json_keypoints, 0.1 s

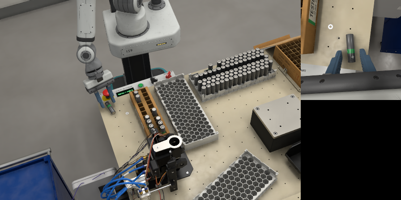R 489 -183 29, 40 14 -90, 32 -95 -1, 38. Camera 1484 -107 1144, -65 6 -76, 21 97 -9
{"arm": {"points": [441.1, -199.7, 137.5, 480.1, -155.2, 29.2, 498.6, -210.1, 28.8]}}

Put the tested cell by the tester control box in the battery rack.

{"arm": {"points": [429.5, -203.2, 133.2, 477.2, -156.4, 29.4, 495.6, -211.3, 29.3]}}
